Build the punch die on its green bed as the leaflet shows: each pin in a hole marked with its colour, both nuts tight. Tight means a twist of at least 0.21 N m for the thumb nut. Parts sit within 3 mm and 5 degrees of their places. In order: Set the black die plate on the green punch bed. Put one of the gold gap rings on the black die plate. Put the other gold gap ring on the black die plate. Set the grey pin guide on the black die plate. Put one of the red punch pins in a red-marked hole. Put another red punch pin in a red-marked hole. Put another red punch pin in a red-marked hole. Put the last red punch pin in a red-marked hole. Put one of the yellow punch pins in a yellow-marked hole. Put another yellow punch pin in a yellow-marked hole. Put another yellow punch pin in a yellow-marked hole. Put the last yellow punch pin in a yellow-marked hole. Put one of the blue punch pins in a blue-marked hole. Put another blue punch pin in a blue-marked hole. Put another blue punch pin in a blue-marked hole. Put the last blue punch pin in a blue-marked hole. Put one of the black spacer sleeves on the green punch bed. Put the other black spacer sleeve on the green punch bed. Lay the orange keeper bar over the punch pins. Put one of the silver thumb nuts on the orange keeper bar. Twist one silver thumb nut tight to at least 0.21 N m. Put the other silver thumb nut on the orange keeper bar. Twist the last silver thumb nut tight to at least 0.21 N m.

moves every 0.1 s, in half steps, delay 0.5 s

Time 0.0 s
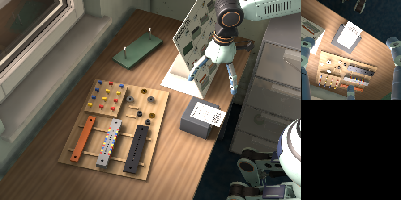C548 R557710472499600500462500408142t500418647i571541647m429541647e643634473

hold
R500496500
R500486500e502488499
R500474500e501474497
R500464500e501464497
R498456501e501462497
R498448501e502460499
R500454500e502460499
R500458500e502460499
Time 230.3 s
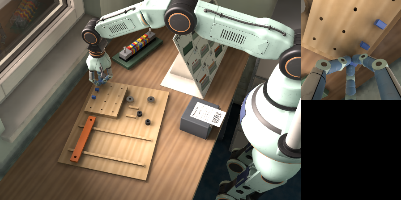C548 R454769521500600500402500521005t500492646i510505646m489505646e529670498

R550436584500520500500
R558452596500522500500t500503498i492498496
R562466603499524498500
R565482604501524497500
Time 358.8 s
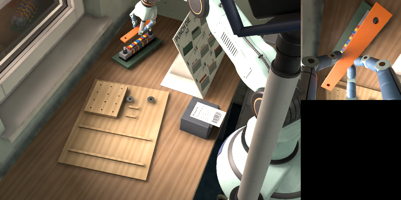C548 R493746576480597513578524442022t500471647i509510643m488509643e547655498

R529518519
R522526515500498500500
R513522507
R504512501
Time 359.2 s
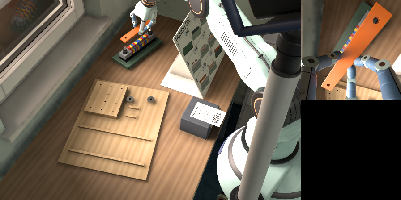C548 R493745577480597513578524442022t500471647i509510643m488509643e547655498

R500502500
R500498500
hold
hold
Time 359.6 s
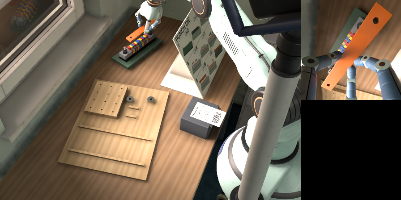C548 R498749580480597512579524443022t500471647i509510643m488509643e549658500

R500496500
R500494500
R500490500
R500486500
R498480496501496499500
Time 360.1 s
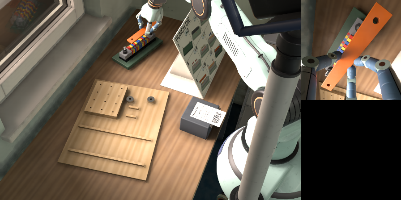C548 R499751580480597512579524443022t500471647i509510643m487509643e549659501

R496476493501488499500
R488476486503478497500
R484480479506470494500
R481484474505466491500
R481486474505462491500
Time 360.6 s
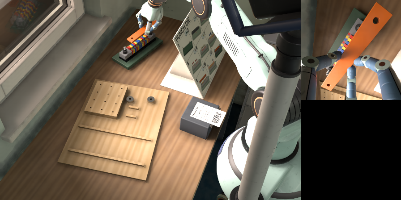C548 R499750581480597513579524443022t500471647i509510643m487509643e550658501

R481488474506462494500
R482492475506464494500
R481494476504462493500
R483494478504462493500
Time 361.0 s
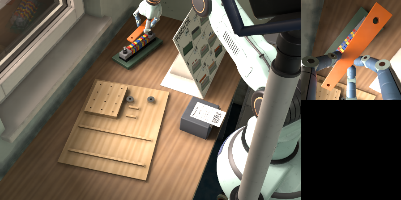C548 R497745578481597512587523456022t500471647i509510643m487509643e549654499

R484494479503464494500
R484494479503464494500
R484494479506462494500
R484494479506462494500
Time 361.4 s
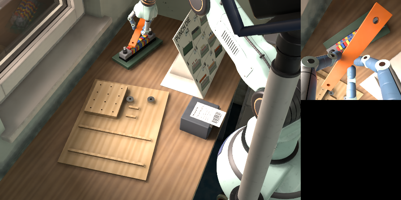C548 R493743572483598511597519483022t500471647i509510643m487509643e546651496

R485496478503462494500
R485498478503464494500
R485496481503462494500
R485494481503462494500
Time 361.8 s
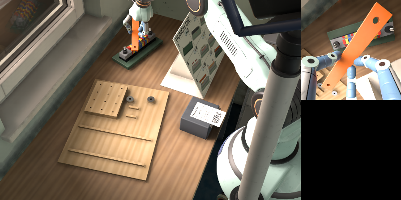C548 R490742568485598510599514507022t500471647i509510643m487509643e543650494

R485496481503464494500
R485496481503462494500
R485496481503462494500
R485496483503466494500
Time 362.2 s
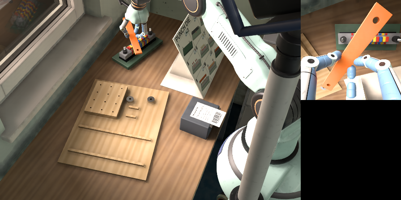C548 R486742563487599509592508538022t500471647i509510643m487509643e541649491

R491498489500478497500
R498498496500492500500
hold
hold
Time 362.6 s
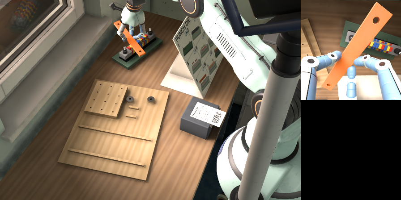C548 R483742558490599508578503563022t500471647i509510643m487509643e539648489

R494498492500486497500
R487498485501470496500
R484498482503462494500
R485498481501460496500
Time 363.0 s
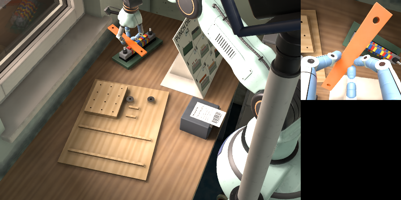C548 R481741556491599507566500575022t500471647i509510643m487509643e538648488

R484498479500460494500
R485498481500464494500
R485498481501462496500
R485498481501462496500
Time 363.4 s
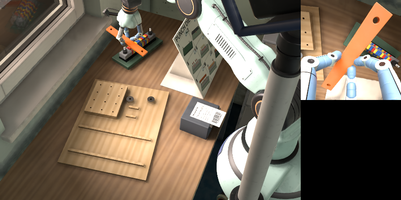C548 R480741555492599507558499582022t500471647i509510643m487509643e537648488

R485498481500462494500
R485500481500462494500
R484500479498462496500
R485498478498462496500
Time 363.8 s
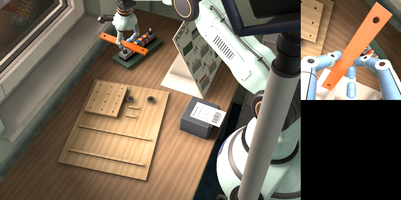C548 R476742550494600506532496595022t500471647i509510643m487509643e534649486

R484500479498462496500
R484500479498464496500
R485502478498462496500
R484500476500462497500
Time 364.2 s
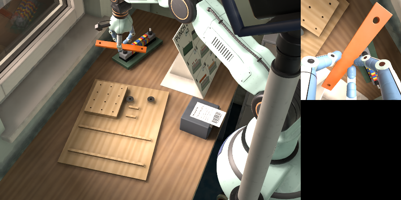C548 R474742547496600506507495600022t500471647i509510643m487509643e532649484

R481502476498462496500
R481502476498462496500
R482504475498462496500
R481504474498462496500
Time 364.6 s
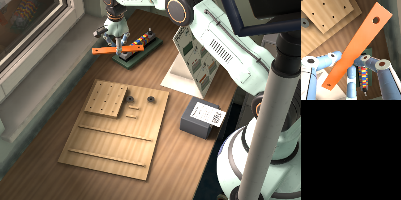C548 R470742542498600504475496597022t500471647i509510643m487509643e530650482

R480508475498466496500
R480510475497468497500
R487512482497474497500
R493510487499480499500
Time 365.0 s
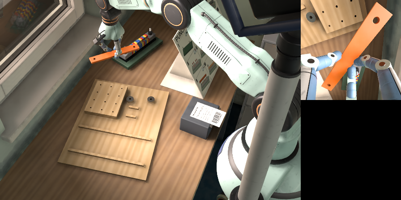C548 R466743536500600503448497585022t500471647i509510643m487509643e527652480

R497506494
R499500499500498500500
R500498500
hold
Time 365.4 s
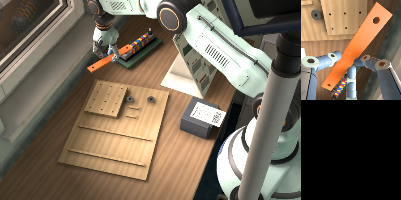C548 R462745531502600503427500569022t500471647i509510643m487509643e524654478

hold
B500496500
B500491500
B500485500
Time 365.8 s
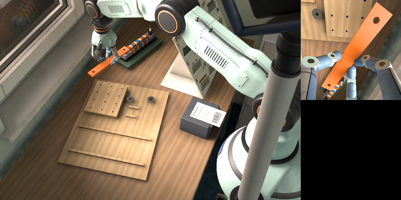C548 R461747529503600502421501562022t500471647i509510643m487509643e523655477

B499479500
B499474500
B499470500
B499467500
B499465500
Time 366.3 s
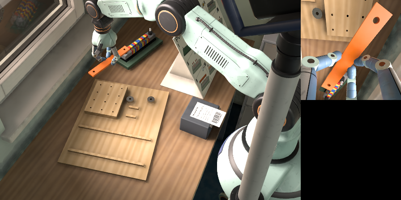C548 R462747530503600502421501562022t500471647i509510643m487509643e524655478

B499465500
B499465500
B500467500
B500471500
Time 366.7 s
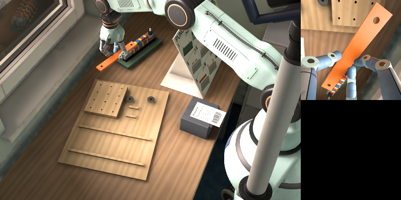C548 R469747538503600502421501562022t500471647i509510643m487509643e531655486

B499474500
B499479500
B500485500
B500490500
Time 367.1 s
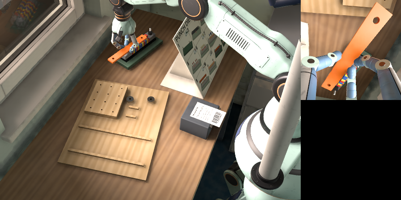C548 R478747549503600502421501562022t500471647i509510643m487509643e542655498

B501495500
B504494500
B510487500
B516478501
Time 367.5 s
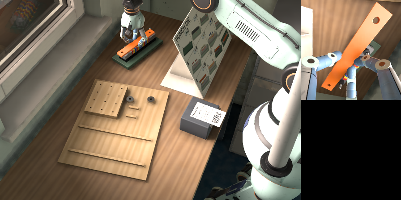C548 R487747559503600502421501562022t500471647i509510643m487509643e549655506

B519473501
B520473500
B518476500
B513483500
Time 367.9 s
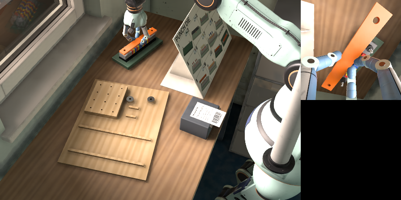C548 R489747561503600502421501562022t500471647i509510643m487509643e551655509

B506492500
hold
hold
hold
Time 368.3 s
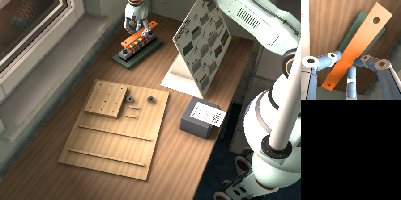C548 R490747575503600502421501562022t500471647i509510643m487509643e552655522

hold
hold
hold
hold
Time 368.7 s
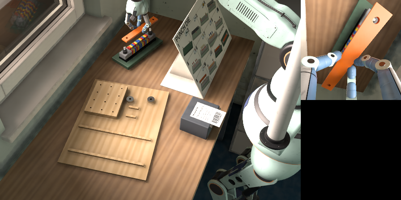C548 R490747580503600502421501562022t500471647i509510643m487509643e552655528

R500494483
R499496466
R499512449
R500532442
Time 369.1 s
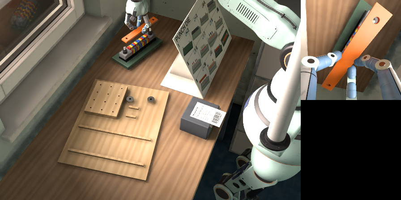C548 R490747580503600502421501562022t500471647i509510643m487509643e552655528

R498538456
R499536475
R500522489500498500500
hold
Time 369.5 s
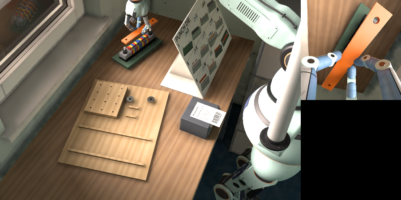C548 R490747576503600502421501562022t500471647i509510643m487509643e552652526

hold
hold
R498500520499500499500
R495500540497500497500
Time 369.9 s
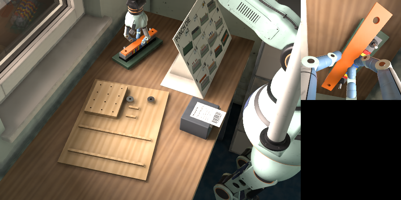C548 R489754567503600503421501562022t500471647i509510643m487509643e550650522

R493502554497500497500
R491502558497500497500
R493504548
R495504534
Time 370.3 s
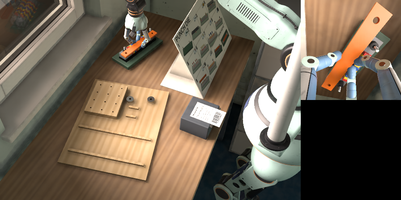C548 R489755567503600503421501561022t500471647i509510643m487509643e550651522

R498500520
hold
hold
hold
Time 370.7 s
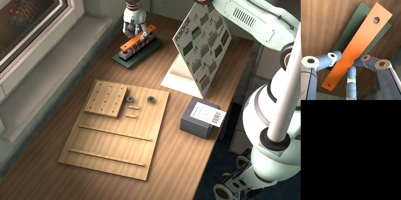C548 R488756578505600500421504561022t500471647i509510643m487509643e549663528

hold
R500498500499500499500
R500498500497500497500
R500498500498500496500
R499500499
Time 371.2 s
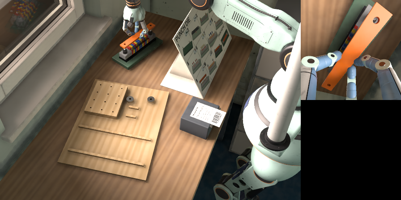C548 R487757582505600500421504561022t500471647i509510643m487509643e549670530

R499506499499500499500
R501510499
R501510501
R500496500
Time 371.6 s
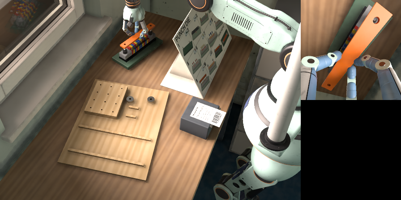C548 R487757582506600499421505561022t500471647i509510643m487509643e549672530

hold
hold
hold
hold
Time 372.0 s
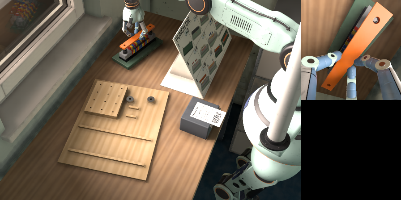C548 R487758582507600499421507561022t500472647i509510643m487509643e548675530

hold
R501498501
R501500501500498500500
hold
R499498501500498500500
R499498501500496500500
hold
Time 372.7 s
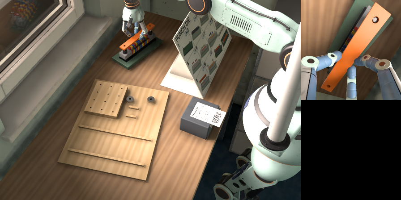C548 R487758582507600499421507561022t500471647i510510644m488509643e548675530

R501498501500500500500
R503498500500504500500
R504498498500504500500
R504498498500504500500
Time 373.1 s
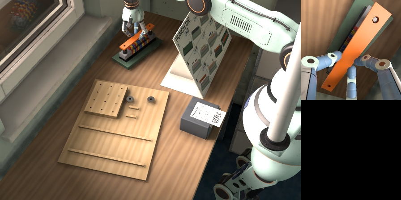C548 R486758582507600499420507560022t500471647i510510644m488509643e548675530

R504498498500504500500
R503496500
R503496500500502500500
hold
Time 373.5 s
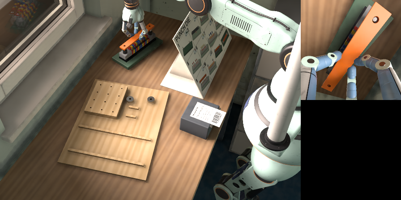C548 R487758582507600499421506560022t500471647i510510644m488509643e548675530

hold
hold
R499498501500498500500
R499498501500496500500
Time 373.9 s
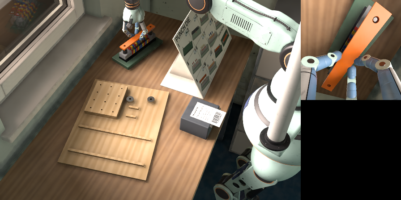C548 R487758581507600499422506562022t500471647i510510644m488509643e549674530

R499498501
hold
hold
R501496501
R501494501
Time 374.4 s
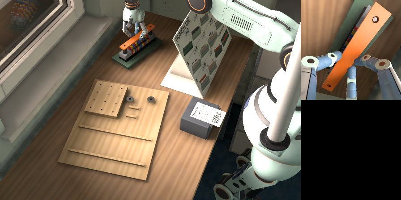C548 R487758582507600499422506562022t500471647i510510644m488509643e549674530

hold
R501494501
Rt500521491i499486496m499490498
hold
hold
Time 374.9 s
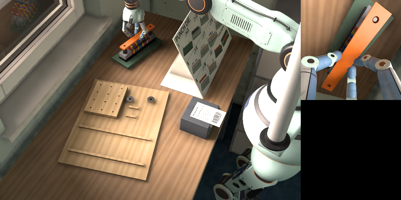C548 R487758582507600499421506561022t500471647i510510644m488509643e548674530

R503498500499500501500
R501500499499500504500
R500500500497500506500
R501500499497500506500
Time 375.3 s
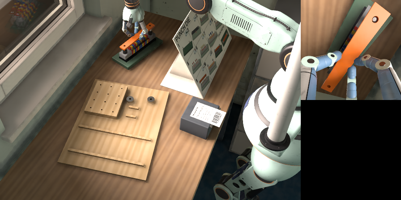C548 R487758582507600499421506561022t500471647i510510644m488509643e549674530

hold
hold
R500498500
hold
hold
